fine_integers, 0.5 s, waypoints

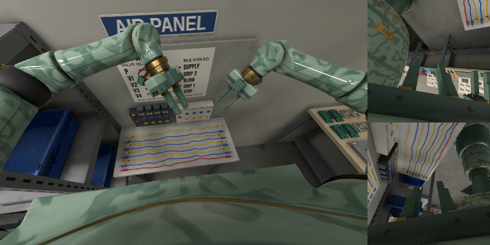R 396 -203 423, -8 54 -84, -82 -51 -25, 30. L 335 -30 490, -55 -41 -73, 73 -66 -17, 30. Base. Camera 82 -8 802, 53 -6 -84, -12 -99 0
39566,-20333,42347,-23484,12037,4467,3041,33515,-3019,49042,25156,12176,-10847,3000,0,0,0

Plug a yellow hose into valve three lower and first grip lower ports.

40710,-20706,41306,-16656,17479,7476,3041,35170,-7578,48528,17200,17335,-16912,3000,0,0,0
